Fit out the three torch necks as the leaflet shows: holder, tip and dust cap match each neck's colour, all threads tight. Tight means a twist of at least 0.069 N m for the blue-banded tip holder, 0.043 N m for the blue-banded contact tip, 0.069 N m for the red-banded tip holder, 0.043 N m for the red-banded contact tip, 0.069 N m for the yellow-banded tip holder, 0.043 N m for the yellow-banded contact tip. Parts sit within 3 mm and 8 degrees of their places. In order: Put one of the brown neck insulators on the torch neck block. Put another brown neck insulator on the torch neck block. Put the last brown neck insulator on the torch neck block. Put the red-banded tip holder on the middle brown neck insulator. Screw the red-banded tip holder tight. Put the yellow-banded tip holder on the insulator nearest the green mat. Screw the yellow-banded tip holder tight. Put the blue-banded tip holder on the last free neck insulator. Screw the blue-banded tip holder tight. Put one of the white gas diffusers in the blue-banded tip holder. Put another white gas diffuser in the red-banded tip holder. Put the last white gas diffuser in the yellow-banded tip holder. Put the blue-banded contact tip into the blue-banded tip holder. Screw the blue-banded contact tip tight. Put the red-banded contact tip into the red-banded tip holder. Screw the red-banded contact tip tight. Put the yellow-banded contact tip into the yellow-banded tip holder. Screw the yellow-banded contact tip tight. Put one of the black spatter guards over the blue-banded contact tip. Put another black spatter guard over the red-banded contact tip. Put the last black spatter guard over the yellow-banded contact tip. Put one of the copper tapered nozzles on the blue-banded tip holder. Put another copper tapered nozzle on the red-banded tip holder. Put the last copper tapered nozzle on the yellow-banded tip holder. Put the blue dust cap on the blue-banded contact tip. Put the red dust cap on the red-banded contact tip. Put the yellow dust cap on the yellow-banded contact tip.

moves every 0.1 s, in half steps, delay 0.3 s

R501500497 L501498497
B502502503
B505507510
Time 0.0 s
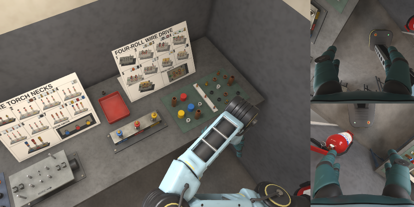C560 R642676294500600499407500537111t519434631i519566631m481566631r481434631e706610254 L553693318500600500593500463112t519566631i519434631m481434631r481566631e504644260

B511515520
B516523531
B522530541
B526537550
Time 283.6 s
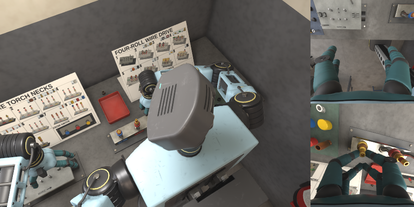C560 R491740378500600500426500432005t519489629i519511629m481506630r481496631e566697393 L415693296501600500587499549112t519566631i519434631m481434631r481566631e429643221

Rt500503499i499494498m500493497r500507497
Rt500499500i500502500m500501500r500499500
Rt500497500i500503500m500503500r500497500
Rt500495500i500504500m500506500r500494500
Rt500489501i500509500m500513500r500485500
Rt500488501i500511500
Rt500495501i500508501r500489500
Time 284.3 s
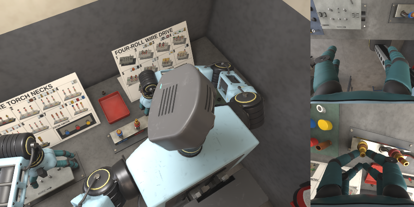C560 R491740377500600500426500432012t519487629i519515630m481509631r481493631e566697393 L415693296501600500587499549112t519566631i519434631m481434631r481566631e429643221

Rt500500501i500501501
Rm500502500
Ri500497500
hold
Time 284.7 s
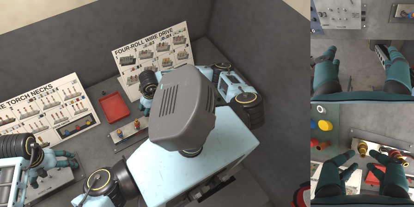C560 R492740377500600500427500432032t519476630i519525631m481520631r481480631e566697393 L415693296501600500587499549112t519566631i519434631m481434631r481566631e429643221

hold
R502500495500480500500
R500500491500460500500
R499500487500432500500
R497498484500410500500
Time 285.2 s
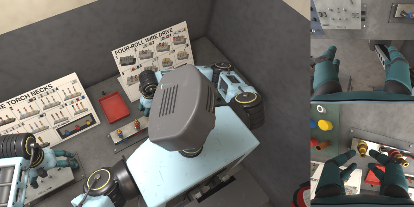C560 R491740377500600500428500431027t519478631i519522631m481521631r481479631e565697393 L415693296501600500587499549112t519566631i519434631m481434631r481566631e429643221

R495498485500396500500
R496498482500390500500
R496498482500388500500
R501498482500388500500
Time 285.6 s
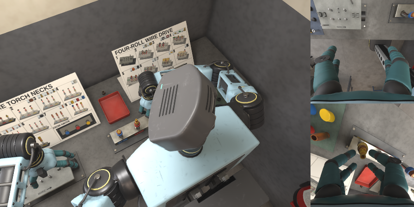C560 R491740376500600500457500410027t519478631i519522631m481521631r481479631e564695394 L415693296501600500587499549112t519566631i519434631m481434631r481566631e429643221

R505498482500386500500
R507500482500386500500
R512500482500386500500
R512500484500388500500
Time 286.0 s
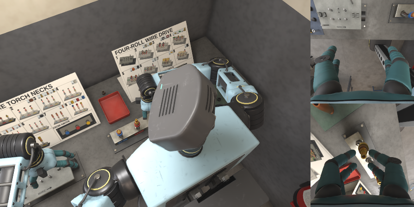C560 R490740373501600501518500402027t519478631i519522631m481521631r481479631e563691395 L415693296501600500587499549112t519566631i519434631m481434631r481566631e429643221

R515498485498388501500
R517498488498388501500
R520498491500388500500
R521500493501388502500
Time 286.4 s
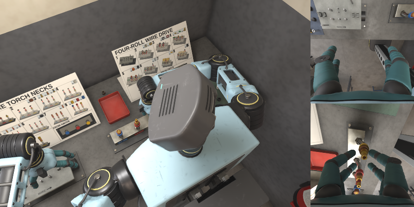C560 R491740370500600501573500431027t519478631i519522631m481521631r481479631e563688396 L415693296501600500587499549112t519566631i519434631m481434631r481566631e429643221

R522500495500386500500
R521500497500386500500
R521500502500386500500
R519498505500388500500
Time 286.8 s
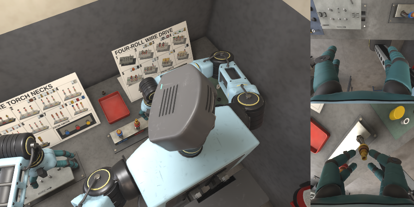C560 R494740369499600501599501487027t519478631i519522631m481521631r481479631e565685398 L415693296501600500587499549112t519566631i519434631m481434631r481566631e429643221

R520500506500388500500
R519498509500390500500
R517498508500404500500
R512498508500424500500
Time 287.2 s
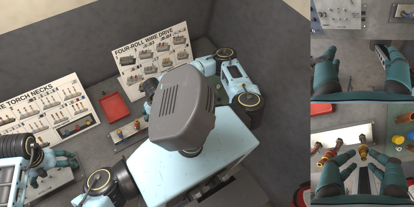C560 R496740369499600500587500548027t519478631i519522631m481521631r481479631e567682399 L415693296501600500587499549112t519566631i519434631m481434631r481566631e429643221

R507498506500452500500
hold
hold
hold
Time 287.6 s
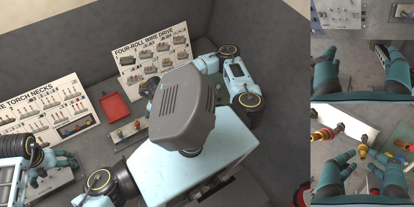C560 R499740370499600500552500585027t519478631i519522631m481521631r481479631e569680400 L415693296501600500587499549112t519566631i519434631m481434631r481566631e429643221

hold
R504500498
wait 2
R504500498
Rt500505500i500495500m500495500r500505500
hold
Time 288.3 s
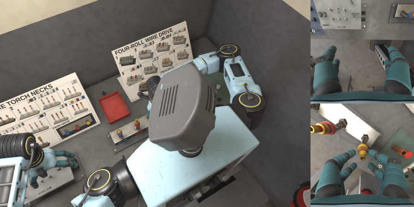C560 R499740370500600500546500589027t519478631i519522631m481521631r481479631e570680400 L415693296501600500587499549112t519566631i519434631m481434631r481566631e429643221

Rt500505500m500495500r500505500
Rt500505500i500495500m500495500r500505500
Rt500505500i500495500m500495500r500505500
Rt500505500i500501500m500495500r500505500
Rt500501500i500501500m500495500r500505500
Rm500495500r500505500
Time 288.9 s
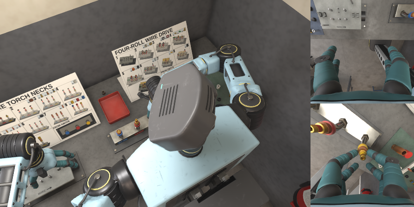C560 R499740370500600500546500589016t519485631i519517631m481515631r481485631e570680400 L415693296501600500587499549112t519566631i519434631m481434631r481566631e429643221

Rm500495500r500505500
Rm500495500r500505500
Rm500495500r500505500
Rt500511496i500483494m500486493r500514493
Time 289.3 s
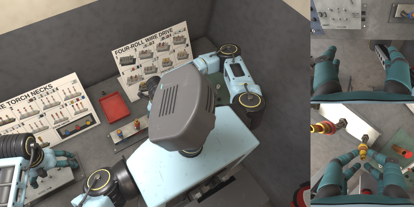C560 R499740370500600500546500589016t519486632i519518631m481509631r481491631e570680400 L415693296501600500587499549112t519566631i519434631m481434631r481566631e429643221

Rt500521490i500469484m500473482r500527482
Rt500528483i500461473m500465470r500536470
Ri500462475m500466472r500535472
Ri500462474m500465472
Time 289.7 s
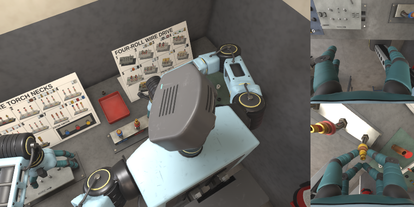C560 R499740370500600500546500589011t519488631i519515631m481505631r481495631e570680400 L415693296501600500587499549112t519566631i519434631m481434631r481566631e429643221

R505498498t500526485r500535472
hold
R505498498500502500500
R503498497500516500500
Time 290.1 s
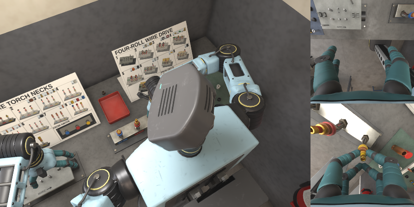C560 R499740370500600500546500589009t519489630i519515631m481505630r481495630e569680400 L415693296501600500587499549112t519566631i519434631m481434631r481566631e429643221

R502498495500530500500
R501498493500542500500
R500496491500548500500
R499498492501552502500
R497498493501550502500
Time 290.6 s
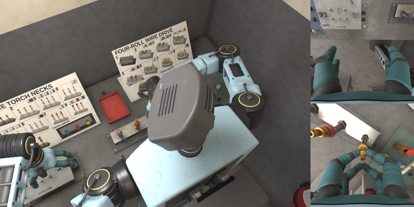C560 R498740370500600500560500580009t519489630i519515631m481505630r481495630e569680399 L415693296501600500587499549112t519566631i519434631m481434631r481566631e429643221

R496498495501542502500t500522488i500466479m500470478r500531477
R498498496498530501500t500525486i500463475m500467474r500534473
R501498497498522501500i500461474m500466473r500535472
R504500500500492500500
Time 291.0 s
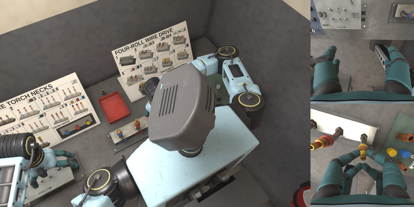C560 R497740369499600500578500562009t518489630i519515631m481505630r481495630e568682399 L415693296501600500587499549112t519566631i519434631m481434631r481566631e429643221

R504500500
hold
hold
hold
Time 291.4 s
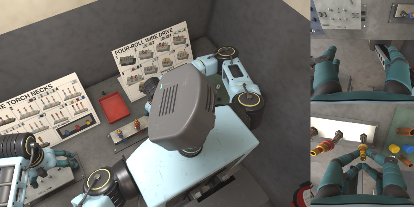C560 R497740369500600500577500563009t517489630i519515631m481505630r481495630e568682399 L415693296501600500587499549112t519566631i519434631m481434631r481566631e429643221

Rt501514494i500478490m500481489r500520489
Rt499500500i500501500m500499500r500499500
Rt500498500i500502500m500502500r500498500
Rt500496500i500504500m500504500r500496500
Rt501491500i500508500m500513500r500487500
Rt501490500i500509500m500513500
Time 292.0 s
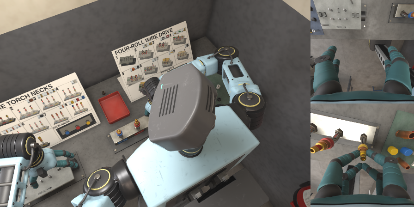C560 R497740369500600500577500564012t517488630i519517631m481506631r481494631e568682399 L415693296501600500587499549112t519566631i519434631m481434631r481566631e429643221

Rt501495500i500504500r500489500
Ri500498500m500506500
Rt501501501
hold
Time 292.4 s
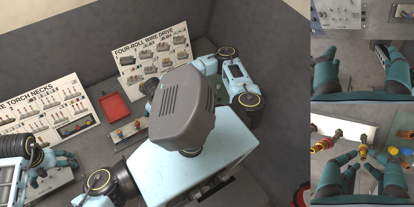C560 R497740369500600500577500564030t518478630i519525631m481518631r481482631e568682399 L415693296501600500587499549112t519566631i519434631m481434631r481566631e429643221

hold
hold
hold
R504492498 Le498514501
